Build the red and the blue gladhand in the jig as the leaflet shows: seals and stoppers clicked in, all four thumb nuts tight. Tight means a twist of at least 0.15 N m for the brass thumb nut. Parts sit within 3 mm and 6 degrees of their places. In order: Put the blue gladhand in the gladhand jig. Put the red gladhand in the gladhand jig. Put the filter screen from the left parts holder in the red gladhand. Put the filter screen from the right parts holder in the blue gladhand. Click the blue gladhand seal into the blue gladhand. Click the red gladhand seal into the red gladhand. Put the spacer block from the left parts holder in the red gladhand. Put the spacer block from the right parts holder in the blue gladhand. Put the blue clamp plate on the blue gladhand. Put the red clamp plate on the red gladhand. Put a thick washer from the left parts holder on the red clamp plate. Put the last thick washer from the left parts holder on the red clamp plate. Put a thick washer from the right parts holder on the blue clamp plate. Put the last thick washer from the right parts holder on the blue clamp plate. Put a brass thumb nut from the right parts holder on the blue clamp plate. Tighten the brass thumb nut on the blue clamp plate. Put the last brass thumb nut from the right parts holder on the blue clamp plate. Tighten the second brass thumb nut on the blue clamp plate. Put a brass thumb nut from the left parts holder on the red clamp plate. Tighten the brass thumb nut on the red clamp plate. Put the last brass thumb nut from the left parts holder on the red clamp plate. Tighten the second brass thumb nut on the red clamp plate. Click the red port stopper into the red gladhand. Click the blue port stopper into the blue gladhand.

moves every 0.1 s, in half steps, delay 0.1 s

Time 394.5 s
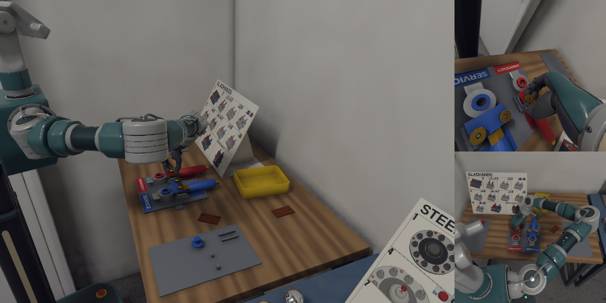C526 R450642501500600500409500541017t514531624i524562624m506564624r490543556l478542551e454572423

R496498502497382499500e522496604
R497500503497382499500m500499500e515492603
R498498505497382499500
R497498503497382499500i500499500e503490582
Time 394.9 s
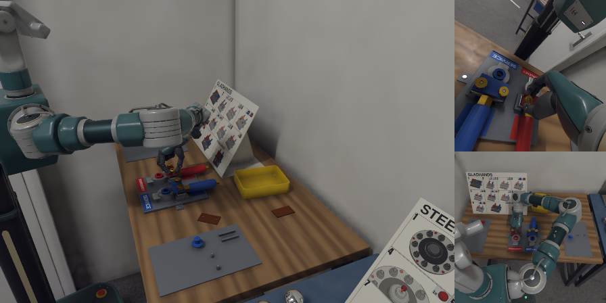C526 R450642501500600500407500462017t514531624i523561624m506563624r490543556l478542551e457571442

R497498503497392499500i500499500
R497498503499432498500i500499500
R498498501499472498500i500499500
hold
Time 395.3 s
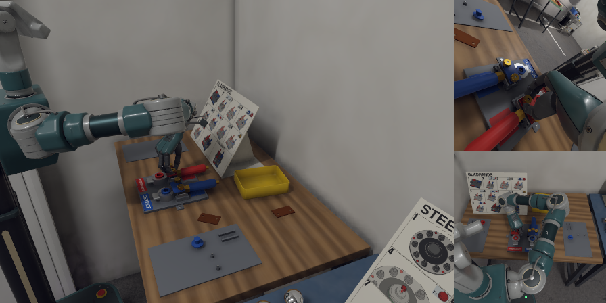C526 R449642502499600500444500417017t514530624i523562625m506563624r490543556l478542551e457570450

hold
Rt501500500i500502501m500503502r500499502l500499502
R496500502500502500500t501499501i500498501m500499502r500497510l501497509
R496500502500504500500m500498501
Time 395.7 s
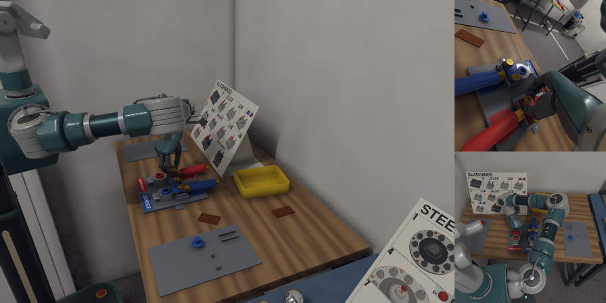C526 R450642502500600500446500416018t514530624i523562625m506563624r490543556l478541551e457570450

R498500501500506500500m500495500
R498500501501506497500t501512497i499495498m500496498r500500501l500501500
R498500501502512499500t503525491i498489495m500492495r500500497l501500498
R498498501500522500500t503526490i498488495m500491495l501500497e500500491
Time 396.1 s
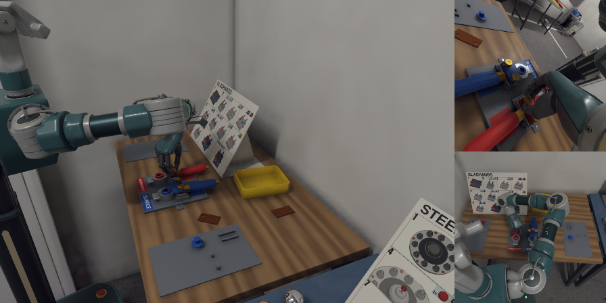C526 R450642502501600500443500418014t515532624i523560625m506560625r490540565l479539559e457570449

R499498498500556500500t502518493i499491496m500493496r500500497l501500497
R498498496501590497500t503520492i499490496m499492496r500500497e500504447
R497498495502612499500t503521492i498488496m499490496l501500497
R498498496502616499500t504524490i498488496m499489495r500500497e493502417
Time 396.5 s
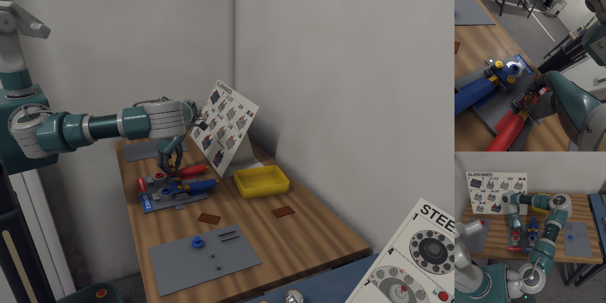C526 R450642502500600500418500442012t514534623i524560624m506561624r490540562l479539556e457571444

R498498496502618499500t505527488i497486495m500487494l500500498
R498498496502618499500t506528488r500501497l500501498
R498498496502618499500t506529487i497485494m500485493e473502398
R498498496502616499500t506528488
